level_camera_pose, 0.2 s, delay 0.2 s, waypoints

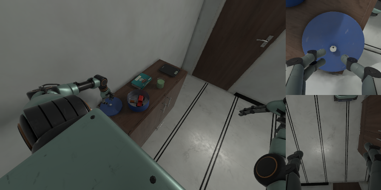R 573 485 227, 0 100 0, -76 0 65, 126, tips 0 -75 146, 12 74 147, -12 74 147. L -288 729 525, 0 100 0, -43 0 -90, 31, tips 0 25 145, 12 -23 147, -12 -24 147. Camera 817, 0 78 63, 100 0 0
R643621307500600500424500565126t500500500i500500500m500500500 L428682381500600500457500410031t500500500i500500500m500500500

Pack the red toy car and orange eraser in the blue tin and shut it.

L428695381501600500458501409031t500501500
